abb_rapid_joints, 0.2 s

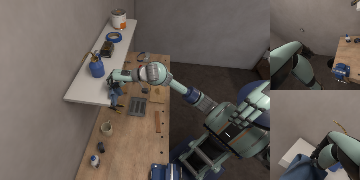R joints 132 46 -83 70 42 -96 44, 593 -487 593, 37 -38 -85, 61 -60 52, 0, tips 13 38 124, 22 50 125, 4 49 126, -12 47 121. L joints 170 -8 -105 30 130 -116 42, 313 -32 694, 0 0 -100, -100 0 0, 96, tips 15 12 123, 21 -106 124, 4 -106 125, -13 -107 122. Torso joints 395. Camera 784 -28 1144, -38 -52 -76, -81 59 0
T_ROB_R: MoveAbsJ [132.3,46.5,-82.7,69.8,42.4,-96.4,44.4], vmax, fine, tool0;
T_ROB_R: g_MoveTo 0.0;
T_ROB_R: Set_thumb [13.3,38.1,124.5];
T_ROB_R: Set_index [21.7,49.7,125.5];
T_ROB_R: Set_middle [3.7,49.4,125.9];
T_ROB_R: Set_ring [-12.3,47.2,121.5];
T_ROB_L: MoveAbsJ [170.2,-8.2,-105.2,30.3,130.4,-115.7,42.2], vmax, fine, tool0;
T_ROB_L: g_MoveTo 96.0;
T_ROB_L: Set_thumb [15.0,12.0,123.1];
T_ROB_L: Set_index [21.1,-105.6,124.2];
T_ROB_L: Set_middle [4.0,-106.2,125.3];
T_ROB_L: Set_ring [-12.6,-106.9,121.5];
Set_torso [395.0];

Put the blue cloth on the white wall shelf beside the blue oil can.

T_ROB_R: MoveAbsJ [130.7,46.0,-82.7,65.3,41.2,-91.8,43.0], vmax, fine, tool0;
T_ROB_R: Set_thumb [19.9,77.3,102.8];
T_ROB_R: Set_index [17.9,24.9,112.6];
T_ROB_R: Set_middle [5.1,36.2,118.9];
T_ROB_L: MoveAbsJ [170.1,-8.3,-105.2,30.2,130.4,-115.7,42.2], vmax, fine, tool0;
